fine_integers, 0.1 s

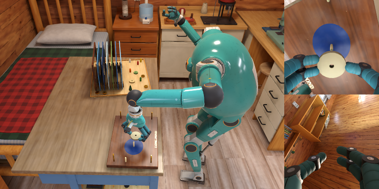R 377 -383 1192, 40 73 56, -88 13 46, 19, tips 0 -19 145, 12 18 147, -12 18 147. L 362 547 908, 0 0 -100, 97 -26 0, 43, tips 0 32 130, 12 -29 131, -12 -28 131. Base. Camera 161 1278 1765, 18 -76 -62, -97 -23 0
37695,-38325,119198,-2641,10584,15085,1949,0,-1904,14539,1152,1755,14680,-1152,1756,14680,36183,54683,90831,-24895,-19126,10,4312,0,3166,12961,1152,-2864,13089,-1151,-2848,13084,0,0,0

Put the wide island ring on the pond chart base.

37694,-38299,119208,-2641,10583,15087,2029,0,-1960,14550,1151,1790,14691,-1151,1791,14691,36215,54724,90849,-24870,-19129,-11,2839,0,2782,12861,1151,-2532,13015,-1151,-2519,13011,-26,0,5
